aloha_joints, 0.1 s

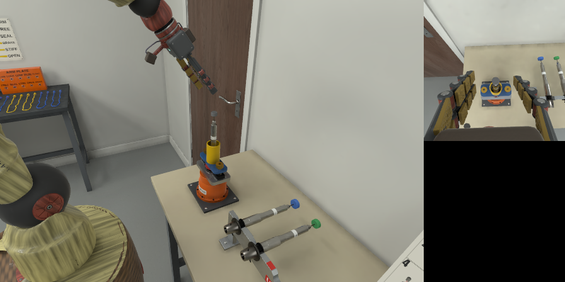R joints -23 -22 19 111 -25 44 43, 514 119 1276, 57 -7 -82, -12 -99 1, 70. Torso joints 226. Camera 130 -501 1506, 47 72 -51, 84 -54 2
[-0.402, -0.385, 0.331, 1.933, -0.433, 0.765, 0.757, 0.53, 0.226]

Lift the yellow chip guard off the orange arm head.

[-0.402, -0.383, 0.329, 1.926, -0.430, 0.771, 0.754, 0.53, 0.204]
